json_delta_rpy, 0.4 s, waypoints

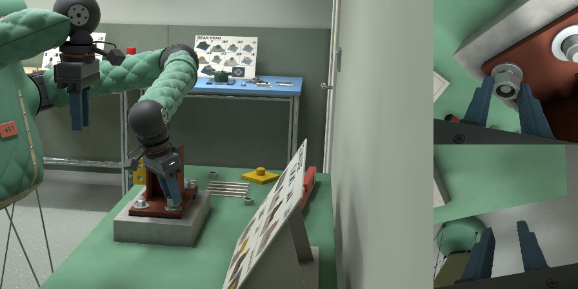R 659 -520 335, 0 0 -100, 14 -99 0, 28. L 748 -249 105, 20 24 -95, -77 64 0, 30. Camera 1267 -1611 602, -28 93 -24, 96 29 2

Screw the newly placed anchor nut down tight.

{"right": {"position": {"x": 0.0, "y": 0.1, "z": 0.1}, "rotation": {"roll": -0.1, "pitch": 0.0, "yaw": 0.0}}, "left": {"position": {"x": 0.4, "y": 0.1, "z": 0.3}, "rotation": {"roll": 0.1, "pitch": 0.1, "yaw": 0.0}, "grip": 0.40}}
